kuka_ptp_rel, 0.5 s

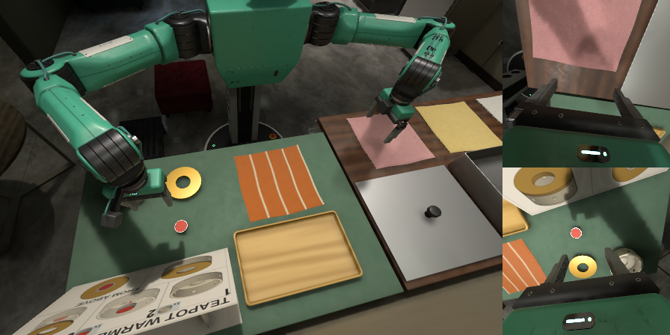R joints 97 58 -85 92 -86 101 -141, 612 -386 180, 0 0 -100, -7 -100 0, 72. L joints 88 73 -79 123 95 -98 -39, 458 357 136, 0 0 -100, 100 0 0, 110. Torso joints 530. Base. Camera 877 -215 711, -51 15 -85, 22 97 4

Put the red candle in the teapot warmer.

R: PTP_REL {A1 -4.37, A2 -1.15, A3 -1.31, A4 0.71, A5 -2.41, A6 -5.00, A7 21.27}
R: GRIP(61.6)
